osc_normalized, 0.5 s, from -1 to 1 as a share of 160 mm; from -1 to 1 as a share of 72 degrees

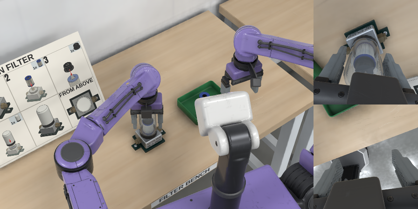R 460 -297 203, 0 0 -100, 0 -100 0, 94. L 553 -27 86, 0 0 -100, 39 92 0, 70. Base. Camera -369 321 1300, 61 -25 -75, -40 -92 -2

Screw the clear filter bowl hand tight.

[0.000, 0.000, 0.000, 0.000, 0.000, 0.000, -0.99, 0.002, -0.003, 0.001, 0.001, 0.000, 0.769, -0.48, 0.000, 0.000, 0.000]
